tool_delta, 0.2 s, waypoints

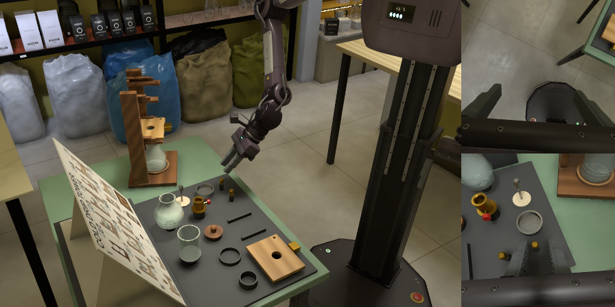R -16 779 1091, -62 77 -17, -27 0 96, 30. L 495 611 745, -22 94 -26, -77 -1 64, 110. Base. Camera 866, 0 56 83, 100 0 0

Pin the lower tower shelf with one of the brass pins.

R495495507500500500500 L500500500 B500500500
